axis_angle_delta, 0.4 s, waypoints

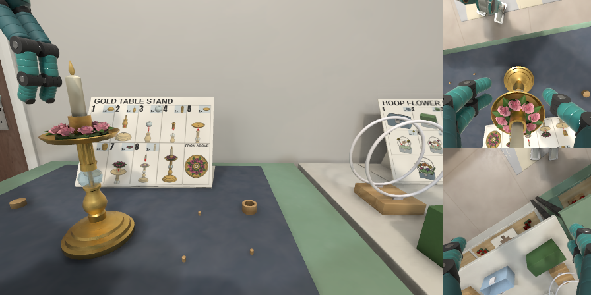R 418 -303 336, 4 0 -100, 0 100 0, 126, tips 0 -75 146, 12 74 147, -12 74 147. L 284 417 295, 1 -3 -100, -29 96 -3, 64, tips 0 42 145, 12 -40 146, -12 -40 147. Base. Camera 188 49 295, 82 50 -26, 52 -85 0

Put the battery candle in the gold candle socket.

right position: 0.0 0.0 0.0; middle: 0.0 0.0 0.0
left position: -5.4 -3.2 0.0; rotation: -0.85 0.51 -0.14 0.4; gripper: 6.6; thumb: 0.0 0.0 0.0; index: 0.0 0.0 0.0; middle: 0.0 -0.1 0.0
base: 0.0 0.0 0.0
